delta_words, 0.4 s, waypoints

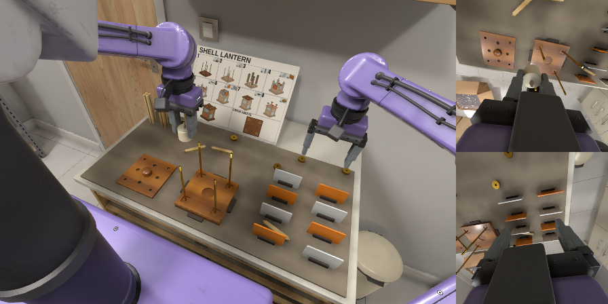R 264 409 404, 0 100 0, 92 0 -40, 94. L -100 388 462, 0 100 0, 91 0 -40, 36. Base. Camera 626, 2 71 70, 100 -3 0

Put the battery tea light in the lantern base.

R right 0 L right 53 down 12 near 49 tipaway 0 close 10 B500500500
